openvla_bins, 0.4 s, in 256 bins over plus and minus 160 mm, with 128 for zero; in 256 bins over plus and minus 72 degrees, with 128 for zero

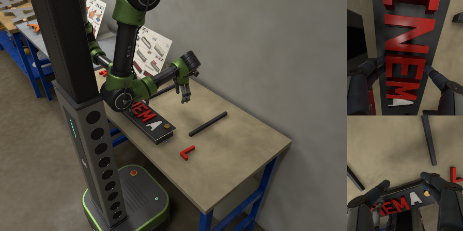R 38 -98 1362, 0 76 65, 40 60 -69, 64, tips 0 -41 145, 12 40 147, -12 40 147. L -179 -39 1433, -2 76 65, 77 -40 50, 79, tips 0 48 145, 12 -48 147, -12 -48 147. Base. Camera 961, 0 -77 -64

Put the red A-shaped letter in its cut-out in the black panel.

169 113 83 128 178 171 130 128 128 128 128 128 128 128 128 128 125 85 132 128 114 117 177 128 131 128 128 126 128 128 126 128 128 128 128
